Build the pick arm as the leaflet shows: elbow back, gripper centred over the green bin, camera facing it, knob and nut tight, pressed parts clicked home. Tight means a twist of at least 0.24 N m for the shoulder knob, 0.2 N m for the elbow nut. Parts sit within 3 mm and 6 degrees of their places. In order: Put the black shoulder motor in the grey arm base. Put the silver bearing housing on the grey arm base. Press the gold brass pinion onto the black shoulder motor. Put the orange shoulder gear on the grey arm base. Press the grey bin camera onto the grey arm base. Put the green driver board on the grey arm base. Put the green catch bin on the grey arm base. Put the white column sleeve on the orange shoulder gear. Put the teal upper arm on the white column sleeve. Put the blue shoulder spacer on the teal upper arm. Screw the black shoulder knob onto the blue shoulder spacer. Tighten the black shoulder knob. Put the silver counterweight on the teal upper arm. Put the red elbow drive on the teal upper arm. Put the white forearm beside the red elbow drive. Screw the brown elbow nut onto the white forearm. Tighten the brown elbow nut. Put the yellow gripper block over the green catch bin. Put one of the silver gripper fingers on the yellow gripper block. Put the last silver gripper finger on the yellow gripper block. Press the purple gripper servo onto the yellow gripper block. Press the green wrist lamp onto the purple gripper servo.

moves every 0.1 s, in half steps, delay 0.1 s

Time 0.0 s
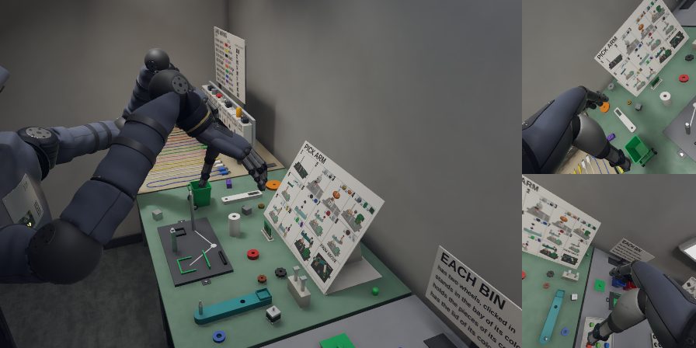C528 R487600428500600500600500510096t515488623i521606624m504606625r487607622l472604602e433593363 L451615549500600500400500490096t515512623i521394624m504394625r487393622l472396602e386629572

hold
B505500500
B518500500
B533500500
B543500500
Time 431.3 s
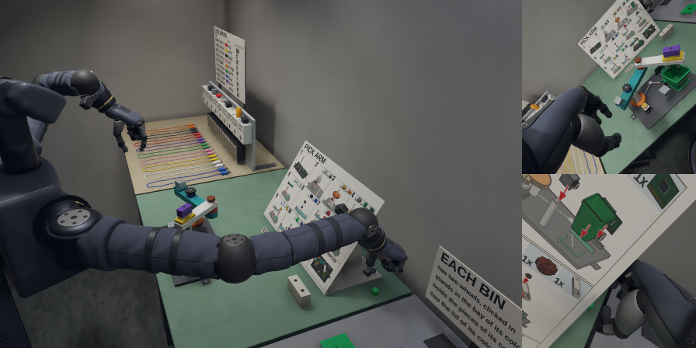C528 R581683451500600500590500543019t517523606i517570607m506544574r490540566l479539560e489630402 L407624522500600500402500482017t516476624i515430626m506457574r490460566l478461559e326594573

R498512500
hold
hold
R502518500498500500500
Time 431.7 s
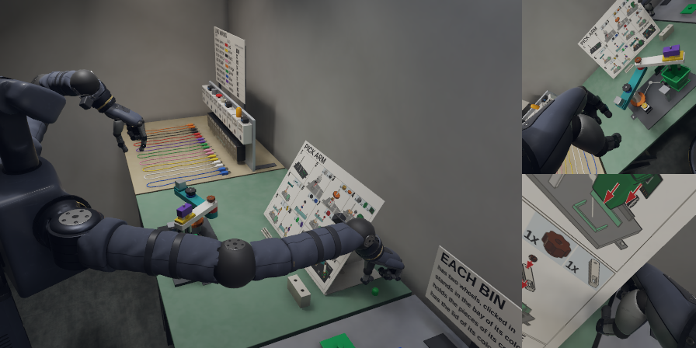C528 R581687451500600500590500543019t517523606i517570607m506544574r490540566l479539560e489631402 L407624522500600500402500482017t516476624i515430626m506457574r490460566l478461559e326594573

R504538499
R504548499498500500500
R503546497
R501540498
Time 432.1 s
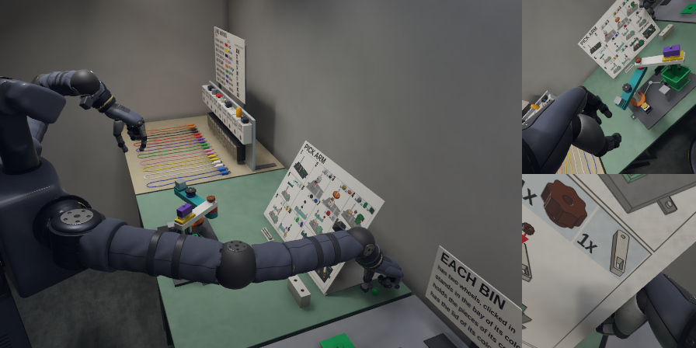C528 R582696450499600499590501543019t517523606i517570607m506544574r490540566l479539560e490635405 L407624522500600500402500482017t516476624i515430626m506457574r490460566l478461559e326594572

R500532500e503508512
R500518500
hold
hold
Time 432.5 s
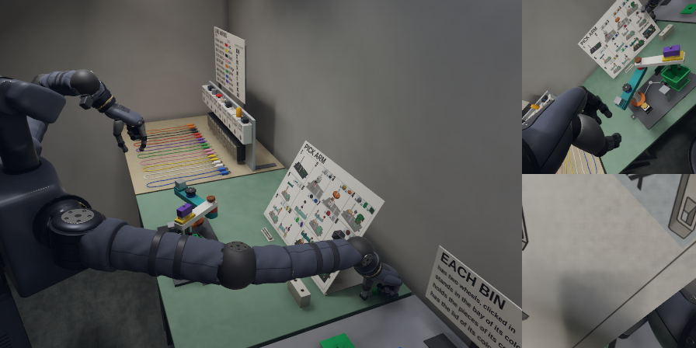C528 R582700450500600499590501543019t517523606i517570607m506544574r490540566l479539560e490636406 L407624522500600500402500482017t516476624i515430626m506457574r490460566l478461559e326594573

R498502500t500504500i500496500
Rt500511500i501489501
Rt500506499i501495499m500500499r500500499l500500499
R498502499t501513495i502488495m500500497r500500497l501500498
Rt503520490i504483489m500500497l501500497
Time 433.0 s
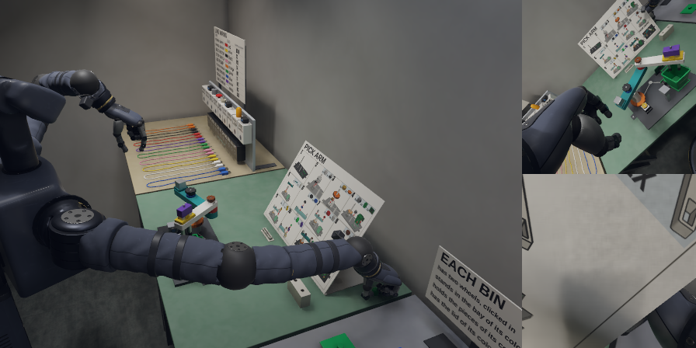C528 R581700450500600499590501543008t517531606i518563607m506544573r490540566l478539559e490636406 L407624522500600500402500482017t516476624i515430626m506457574r490460566l478461559e326594573

Rt503521489i504482489m500500497r500500497
R500498500i504481489m500500497r500500497l501500497
Rt503520488i505479488m500500497r500500497
Rm500500497r500500497l500501498
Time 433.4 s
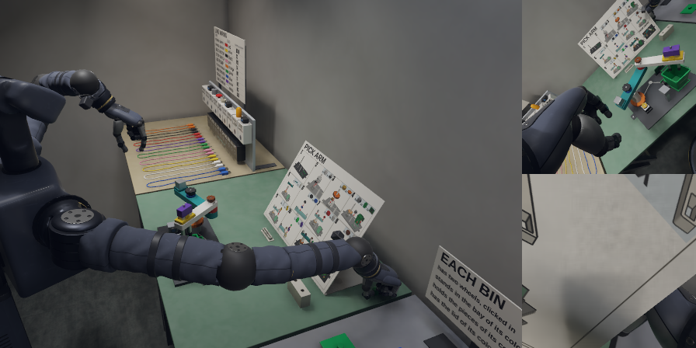C528 R581700450500600499590501543003t518535605i518562607m507544569r490540562l479539556e490636405 L407624522500600500402500482017t516476624i515430626m506457574r490460566l478461559e326594573

Rt502518489i504481488m500500497r500500497l500500498
R500498500t501515491i503484490m500500497l500500498
R498476499t501512493i503485492m500500497r500501497l500501498
R491448498t500511494i501487492m500500497
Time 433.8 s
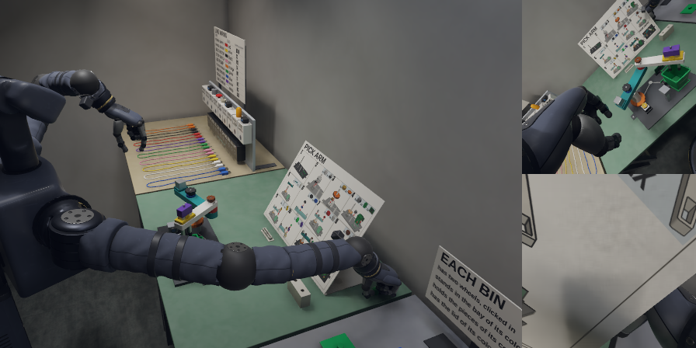C528 R581699450500600499590501543003t518535605i522562608m507544566r490540559l479539553e490635404 L407624522500600500402500482017t516476624i515430626m506457574r490460566l478461559e326594573

R473424490t500509495i498488493m500501498l500501499
R457412482t501509495i501489494r499501499l500501499
R451406475t501508496i502490495m500501499
R449406475r500501499l500501499
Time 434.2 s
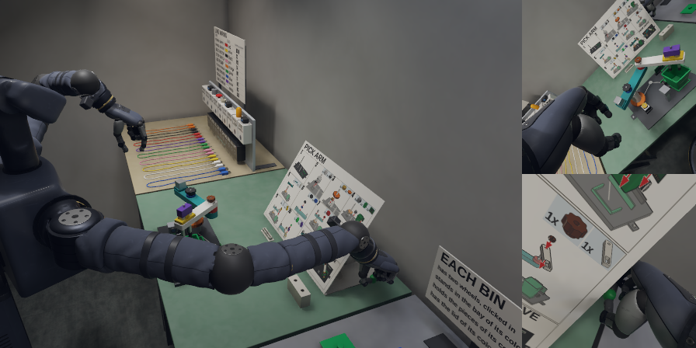C528 R575683447500600499590500543004t517534605i518561607m507545563r490541557l478541552e486627390 L407624522500600500402500482017t516476624i515430626m506457574r490460566l478461559e326594573

R445410476500496500500t501507497i502491495r500501499
R439416477500492500500
R425428487500486502500r500501499
R409442499499478502500i501492495
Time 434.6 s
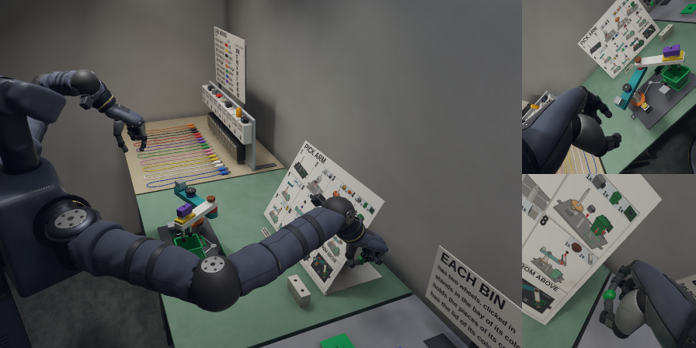C528 R562664442501600499589499546004t517534605i518561607m507545563r490542556l478542551e480624376 L407624522500600500402500482017t516476624i515430626m506457574r490460566l478461559e326594573

R400454505499474502500
R397462506500472502500
R395468507500470502500
R393472509500470502500
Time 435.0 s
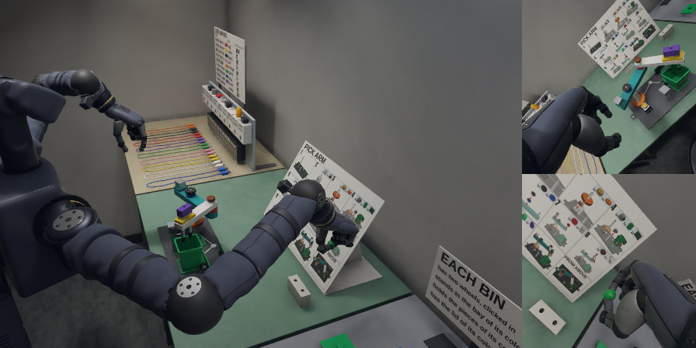C528 R540654443502600499578499562004t517534605i518561607m507545563r490543556l478542551e473626366 L407624522500600500402500482017t516476624i515430626m506457574r490460566l478461559e326594573

R394470511499470502500
R392466513499470502500t501509496i502489494
R393464515501468504500
R395468517501466504500
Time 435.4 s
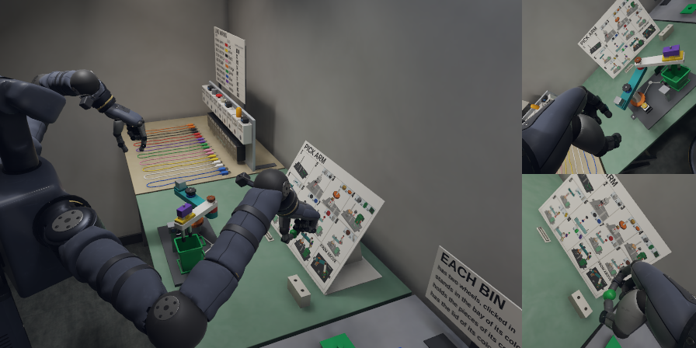C528 R517647446502600499563500578004t517534605i518561607m507545563r490543556l478542551e468627360 L407624522500600500402500482017t516476624i515430626m506457574r490460566l478461559e326594573

R403472523500464502500
R412478529500462502500
R422484533500460502500
R428490534500460502500
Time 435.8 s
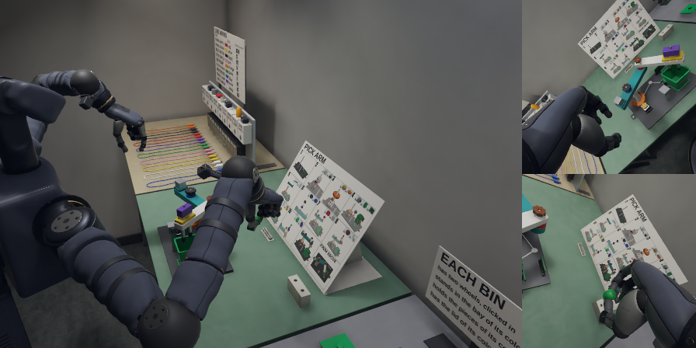C528 R497642451502600500540500592004t517534605i518561607m507545563r490543556l478542551e468626360 L407624522500600500402500482017t516476624i515430626m506457574r490460566l478461559e326594573

R432492535500460502500
R435492536500462502500
R435492536500462502500
R435490536500462500500e519482528
